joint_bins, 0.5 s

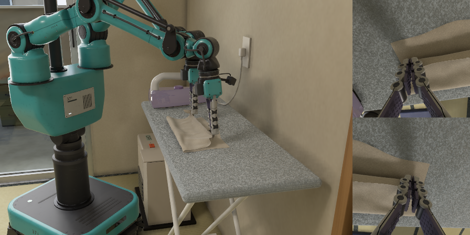R joints -8 70 110 -3 81 -37, 807 -81 810, 16 -3 -99, 70 -70 14, 2. L joints -11 50 131 -1 89 57, 646 69 809, 1 2 -100, 72 -69 0, 2. Torso joints 112. Camera 1284 -1052 1213, -51 80 -32, 84 54 0

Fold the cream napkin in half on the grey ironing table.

125 147 105 123 133 130 63 135 132 122 134 133 122 61 128
